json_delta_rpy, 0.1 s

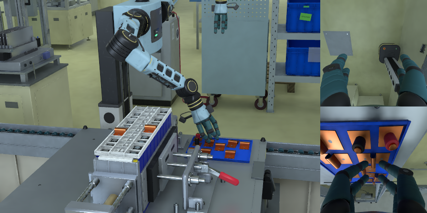R 436 -385 36, 47 -1 -88, 1 100 0, 21, tips 19 -19 131, 19 19 131, -19 18 131, -19 -19 131. L 371 342 337, 0 0 -100, 0 -100 0, 112, tips 19 66 131, 19 -66 131, -19 -66 131, -19 66 131. Base. Camera 666 -2009 734, -25 91 -33, 97 25 -3

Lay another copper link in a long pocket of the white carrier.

{}
